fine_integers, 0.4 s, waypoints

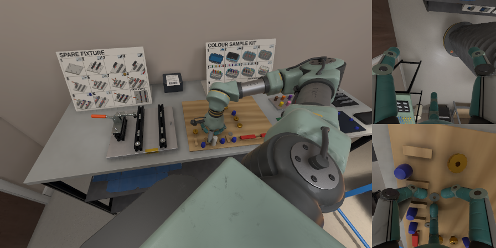R 296 -411 9, 0 1 -100, 53 -85 -1, 30, tips 0 -23 131, 20 12 132, -21 12 132. L 306 333 323, 0 0 -100, 0 -100 0, 142, tips 0 82 147, 71 -41 147, -71 -41 147. Base. Head -43 49. Camera 80 -53 551, 48 -45 -75, -68 -74 0
29606,-41113,853,-30113,-8574,-11,3045,0,-2267,13145,2027,1163,13229,-2054,1171,13222,30640,33277,32343,31396,38,-3,14210,0,8201,14656,7110,-4105,14652,-7109,-4105,14653,0,0,0,-7440,8511

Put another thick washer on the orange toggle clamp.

29560,-41149,637,-30241,-8617,41,2102,0,-1776,13253,1627,963,13229,-1654,971,13222,30670,33245,32353,31399,39,6,14210,0,8202,14656,7110,-4105,14652,-7109,-4105,14653,-2,9,4,-7435,8511
